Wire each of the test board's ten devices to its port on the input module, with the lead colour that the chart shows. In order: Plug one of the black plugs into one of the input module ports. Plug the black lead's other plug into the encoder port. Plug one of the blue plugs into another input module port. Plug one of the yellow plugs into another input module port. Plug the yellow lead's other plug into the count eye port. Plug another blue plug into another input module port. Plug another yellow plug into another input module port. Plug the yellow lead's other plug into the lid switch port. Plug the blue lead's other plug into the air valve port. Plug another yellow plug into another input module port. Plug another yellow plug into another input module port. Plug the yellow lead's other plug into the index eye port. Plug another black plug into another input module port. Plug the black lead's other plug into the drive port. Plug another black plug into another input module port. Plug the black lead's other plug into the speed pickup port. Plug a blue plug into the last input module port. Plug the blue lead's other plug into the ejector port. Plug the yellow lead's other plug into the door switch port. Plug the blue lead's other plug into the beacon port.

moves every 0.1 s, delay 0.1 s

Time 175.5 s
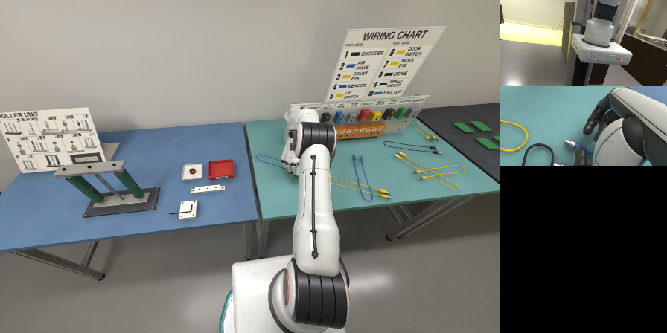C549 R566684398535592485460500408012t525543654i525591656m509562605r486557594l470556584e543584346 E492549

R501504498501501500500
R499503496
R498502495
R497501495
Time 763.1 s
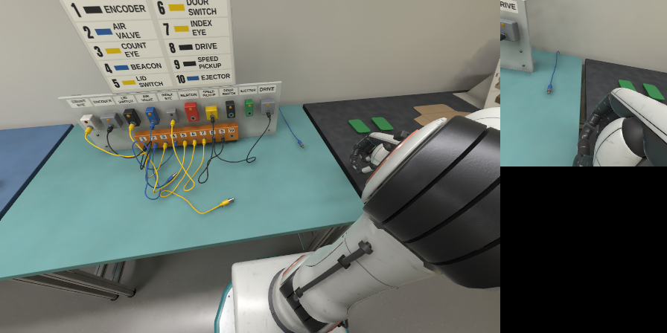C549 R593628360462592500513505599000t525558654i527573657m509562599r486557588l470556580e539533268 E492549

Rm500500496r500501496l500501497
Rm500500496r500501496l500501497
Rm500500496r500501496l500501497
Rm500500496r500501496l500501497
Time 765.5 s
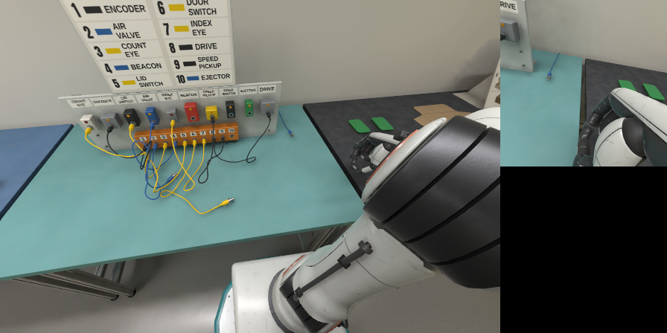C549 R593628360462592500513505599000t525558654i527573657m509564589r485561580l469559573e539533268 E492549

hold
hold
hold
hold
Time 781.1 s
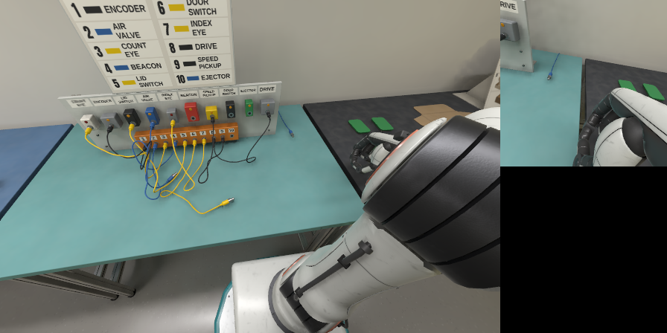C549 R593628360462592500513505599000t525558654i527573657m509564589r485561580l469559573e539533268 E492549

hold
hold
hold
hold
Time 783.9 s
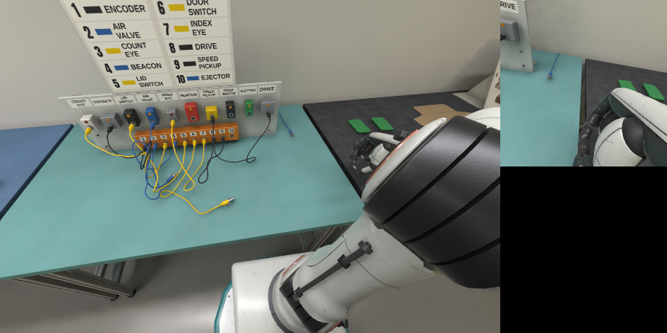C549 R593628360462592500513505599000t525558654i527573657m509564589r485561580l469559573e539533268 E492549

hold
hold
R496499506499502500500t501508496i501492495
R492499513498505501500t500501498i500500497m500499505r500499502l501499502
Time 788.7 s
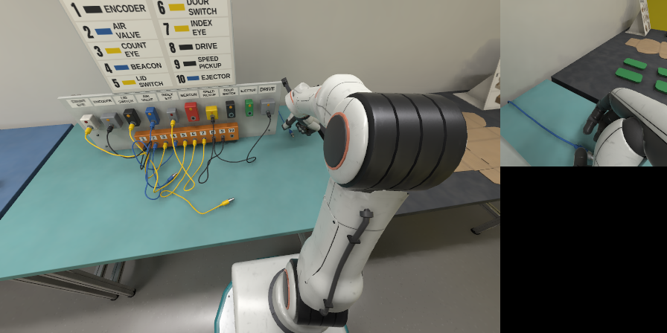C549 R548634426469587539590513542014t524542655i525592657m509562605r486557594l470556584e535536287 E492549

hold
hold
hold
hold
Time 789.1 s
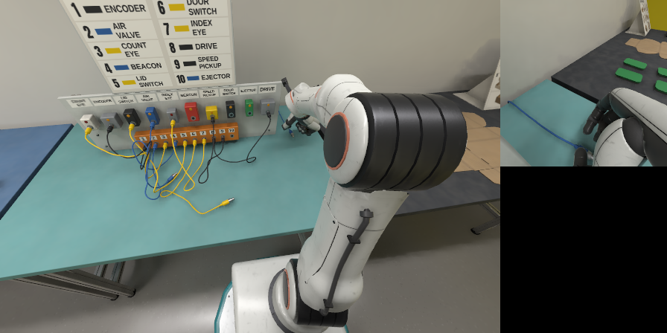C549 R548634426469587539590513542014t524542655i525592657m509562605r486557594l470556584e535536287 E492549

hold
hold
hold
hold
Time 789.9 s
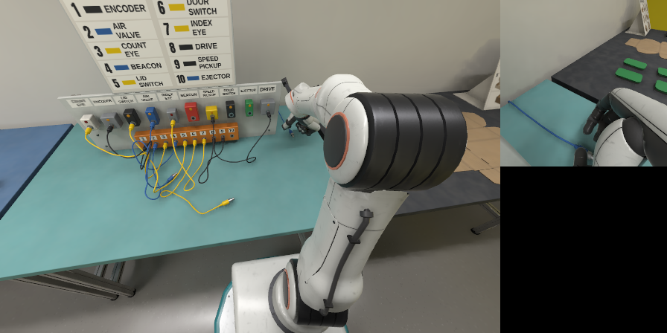C549 R548634426469587539590513542014t524542655i525592657m509562605r486557594l470556584e535536287 E492549

hold
hold
hold
hold
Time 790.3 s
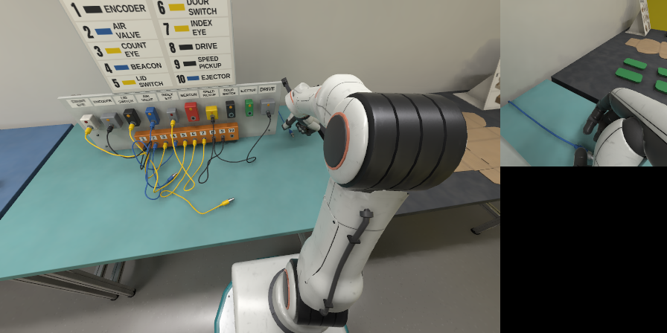C549 R548634426469587539590513542014t524542655i525592657m509562605r486557594l470556584e535536287 E492549

hold
R500501498501501500500
R500503498
R500505499501501499500
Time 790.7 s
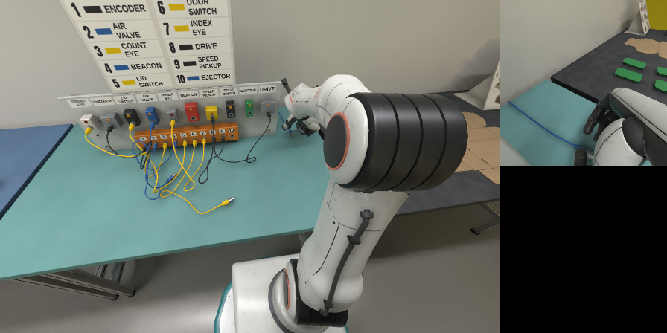C549 R548635425470586540590512541014t524542655i525592657m509562605r486557594l470556584e535536287 E492549

R501505499501501499500
R500505499502501499500
R500504499502501499500
R500505499501501499500
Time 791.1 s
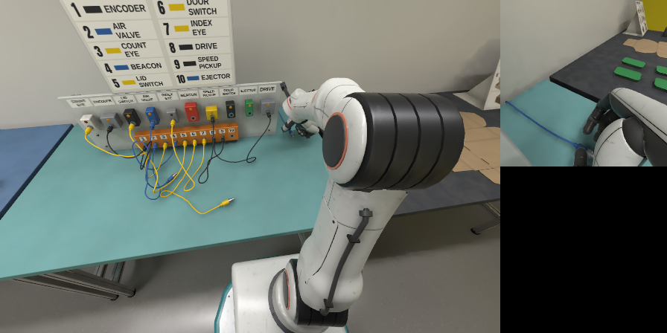C549 R548637426472586542591510540014t524542655i525592657m509562605r486557594l470556584e535536287 E492549

R500505499501501500500
R499505499
R500505499
R501505499
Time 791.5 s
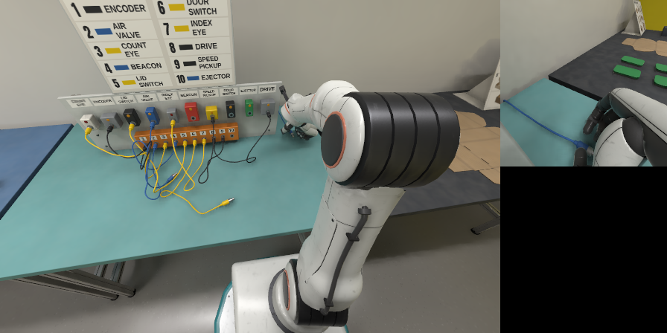C549 R548640426472586543591510539014t524542655i525592657m509562605r486557594l470556584e535536288 E492549

R501504499
R500503500
hold
hold
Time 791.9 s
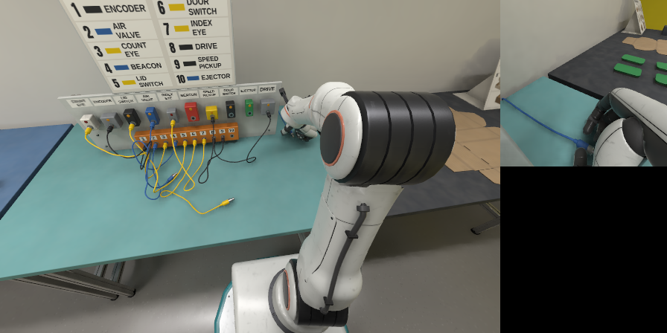C549 R548642426472586543591510539014t524542655i525592657m509562605r486557594l470556584e535537289 E492549

R500499499
hold
hold
hold
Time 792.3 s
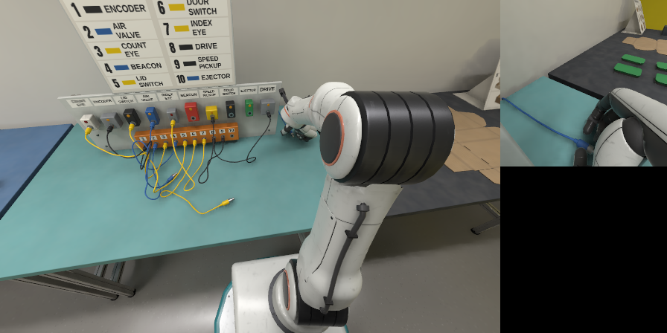C549 R548642426472586543591510539014t524542655i525592657m509562605r486557594l470556584e535537289 E492549

hold
hold
R500500499
hold
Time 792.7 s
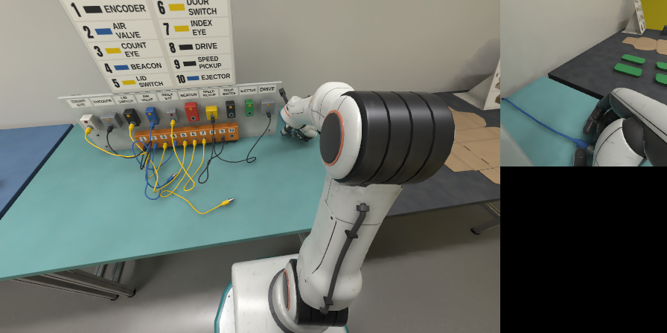C549 R548642426472586544591510539014t524542655i525592657m509562605r486557594l470556584e535537289 E492549

R499501499
R500502498
R500503498
R500502499
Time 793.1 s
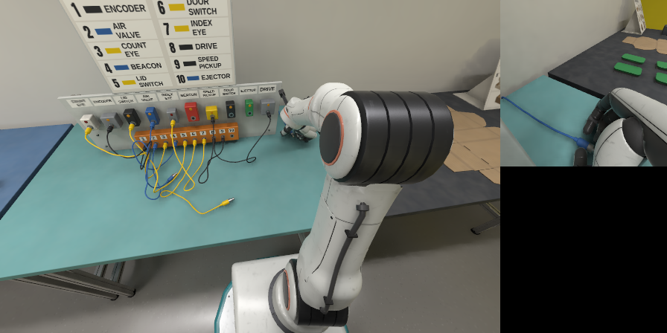C549 R548643425472586543591510539014t524542655i525592657m509562605r486557594l470556584e535537289 E492549

R500502499
R501502499
R500499499
R500499499
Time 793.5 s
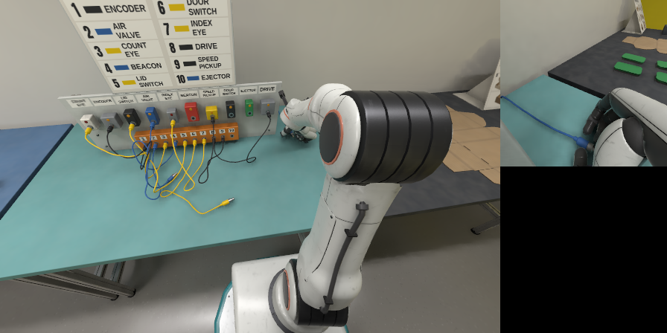C549 R548643425472586544591509539014t524542655i525592656m509562605r486557594l470556584e535537290 E492549

hold
hold
hold
Ri499500500
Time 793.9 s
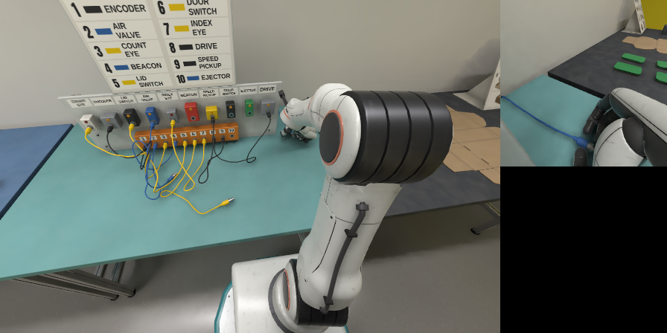C549 R548643425472586543591510539014t524542655i525592656m509562605r486557594l470556584e535537290 E492549

hold
hold
hold
hold
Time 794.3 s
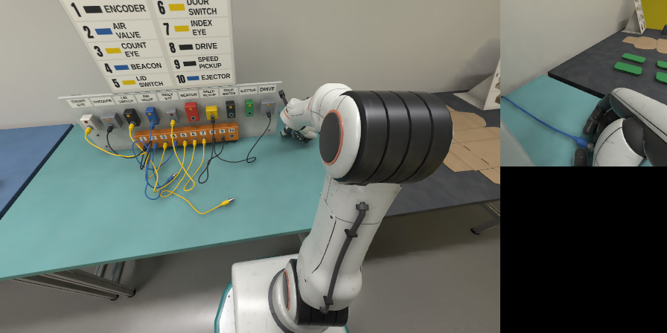C549 R548643425472586543591510539014t524542655i524592656m509562605r486557594l470556584e535537290 E492549

hold
hold
Ri499501500
hold
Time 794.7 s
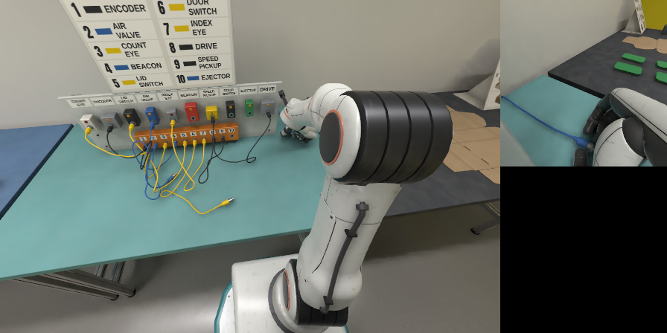C549 R548643425472586543591510539014t524542655i524592656m509562605r486557594l470556584e535537290 E492549

hold
hold
Ri499500501
hold
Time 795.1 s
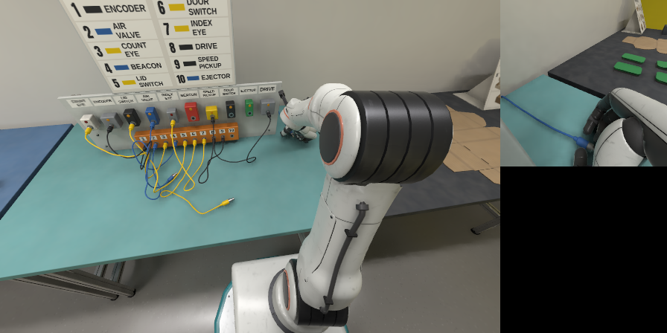C549 R548643425472586543591510539014t524542655i524592656m509562605r486557594l470556584e535537290 E492549

hold
hold
hold
hold
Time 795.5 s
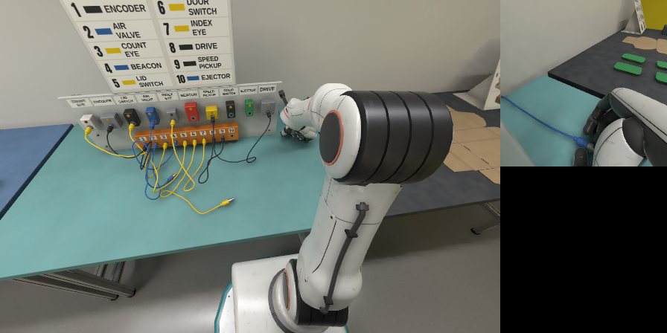C549 R548643425472586544591509539014t524542655i524592657m509562605r486557594l470556584e535537290 E492549

hold
hold
hold
hold
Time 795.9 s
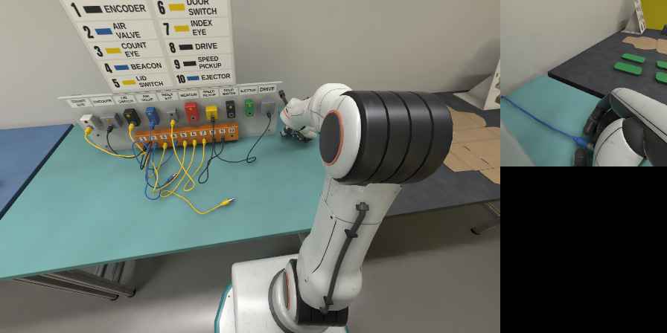C549 R548643425472586544591509539014t524542655i524592657m509562605r486557594l470556584e535537290 E492549

hold
Ri499501500
hold
hold
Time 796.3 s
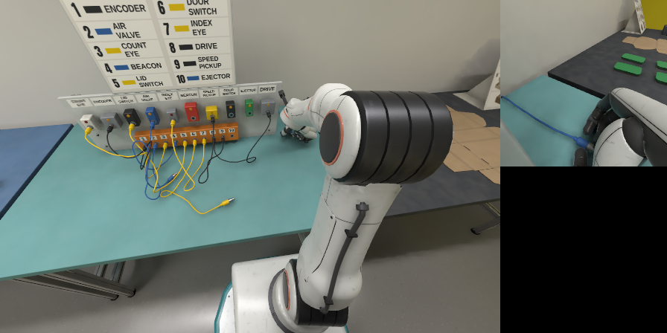C549 R548643425472586544591509539014t524542655i524592657m509562605r486557594l470556584e535537290 E492549

hold
hold
hold
hold
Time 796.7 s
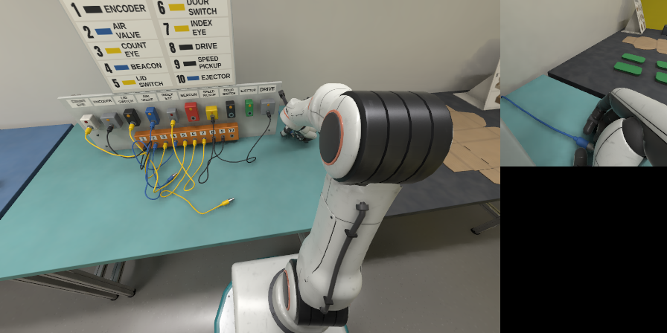C549 R548643425472586544591509539014t524542655i524592657m509562605r486557594l470556584e535537290 E492549

hold
hold
hold
hold
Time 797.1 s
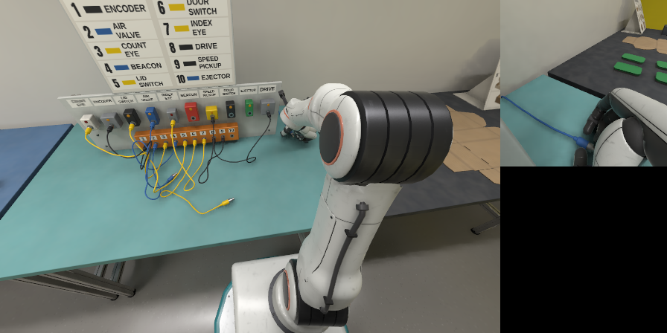C549 R548643425472586544591509539014t524542655i524592657m509562605r486557594l470556584e535537290 E492549

hold
hold
hold
hold
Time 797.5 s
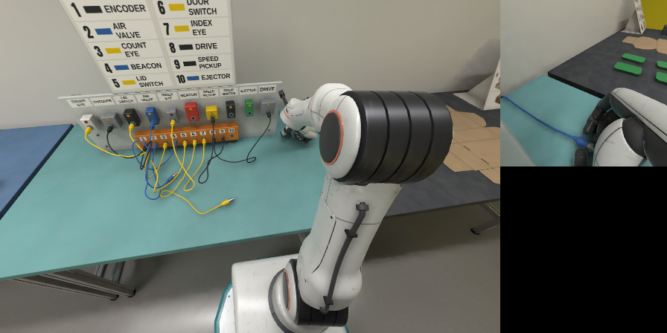C549 R548643425472586544591509539014t524542655i524592657m509562605r486557594l470556584e535537290 E492549

hold
hold
Ri500500499
hold
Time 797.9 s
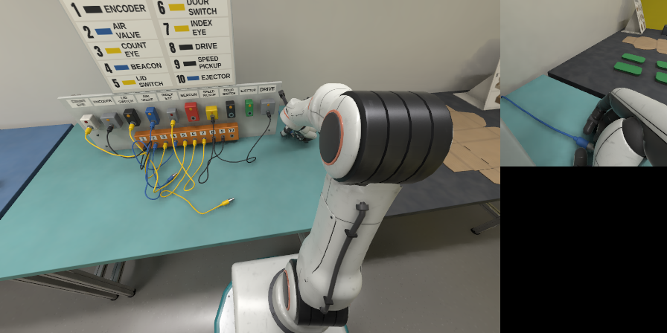C549 R548643425472586543591510539014t524542655i524592656m509562605r486557594l470556584e535537290 E492549

hold
hold
Ri499500501
hold
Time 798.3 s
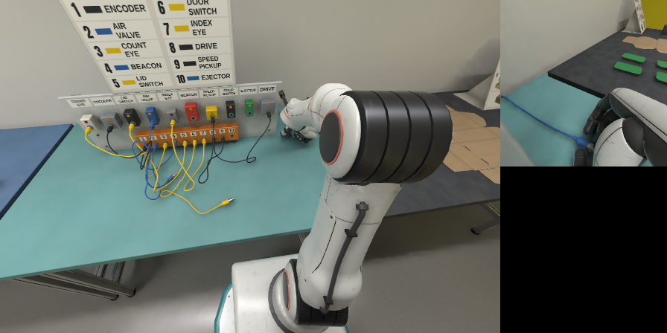C549 R548643425472586543591510539014t524542655i524592656m509562605r486557594l470556584e535537290 E492549

hold
hold
hold
hold
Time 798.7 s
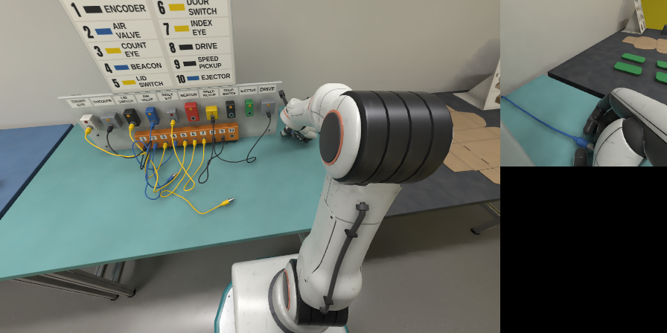C549 R548643425472586544591510539014t524542655i524592656m509562605r486557594l470556584e535537290 E492549

hold
hold
hold
hold
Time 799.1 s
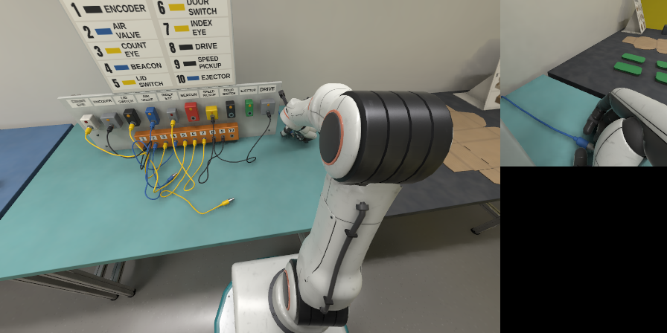C549 R548643425472586544591510539014t524542655i524592656m509562605r486557594l470556584e535537290 E492549

hold
hold
hold
hold
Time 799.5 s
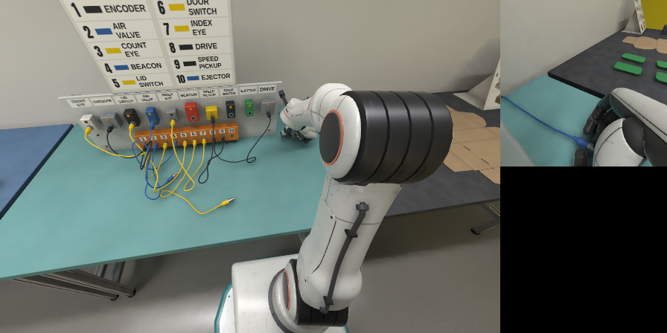C549 R548643425472586544591510539014t524542655i524592656m509562605r486557594l470556584e535537290 E492549

hold
hold
Rt500504500i500496500
Rt500505500i500495500
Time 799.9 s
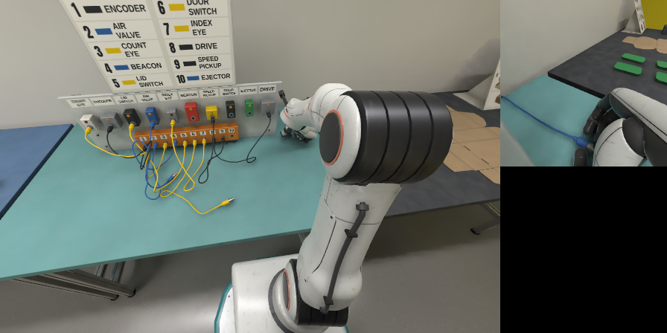C549 R548643425472586544591510539013t524542655i524591657m509562605r486557594l470556584e535537290 E492549

Ri501495500
Rt500503500i501495500
R501499499i501495500
Rt500502500i500495500
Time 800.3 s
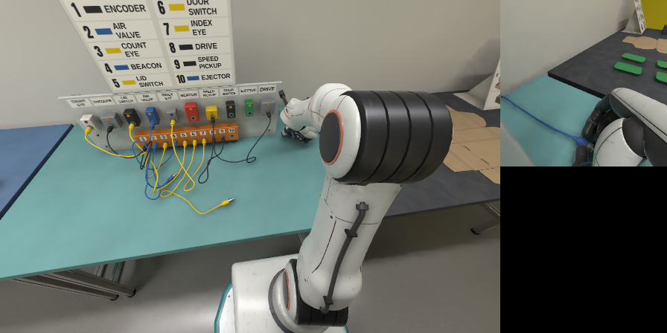C549 R548643425472586543591510539006t524547655i525586657m509562605r486557594l470556584e535537290 E492549

Rt500503500i500495500
Rt500503500i500495500
Rt500504500i501495500
Rt500501499i500497498
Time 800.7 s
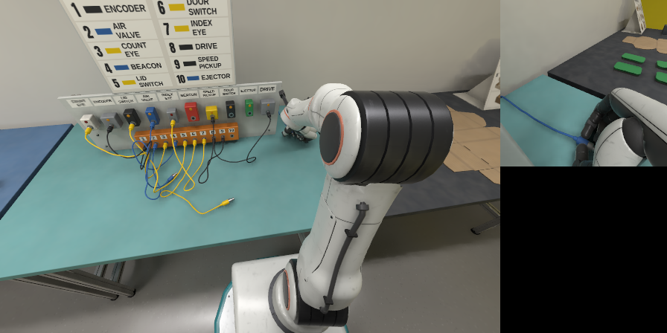C549 R548643425472586543591510539001t524550655i526581658m509562605r486557594l470556584e535537290 E492549

R500500499t501505497i501494496m500500496r500501496l500500497
R500501499t502509495i502491494r500500496l501500496
Rm500500495r500500496l501501496
R500501499t501510496i502491496m500500495r500500496l501501496
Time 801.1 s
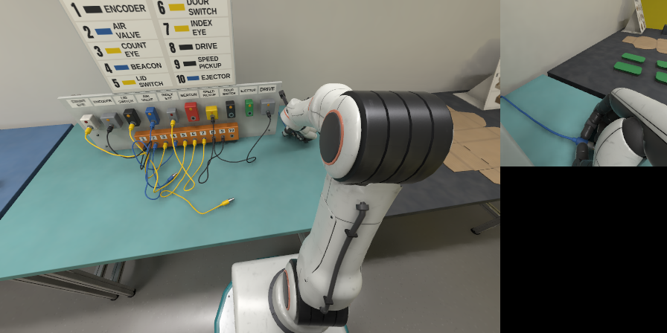C549 R548643425472586544591510539000t525551654i527580656m509562601r486557590l470556581e535537290 E492549

Rr500500496
Rm500500496r500501496l500501497
Rm500500496r500501496l500501497
hold
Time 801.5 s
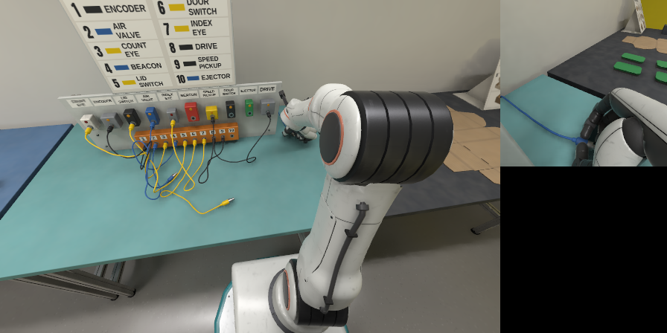C549 R548643425472586544591510539000t525551654i527579656m509562595r486558585l470558576e535537290 E492549

R500500500m500500496r500501496l500501497
Rm500501496l500501497
hold
Rm500502498r499502498
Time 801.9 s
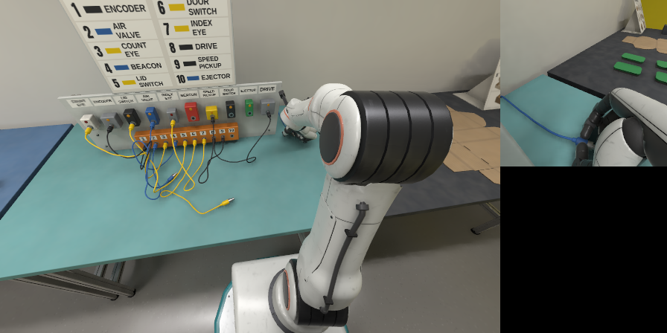C549 R548643425472586543591510539000t525551654i527579656m509563590r486559581l469559573e535537290 E492549

hold
hold
R500501500
hold
hold
R500500499
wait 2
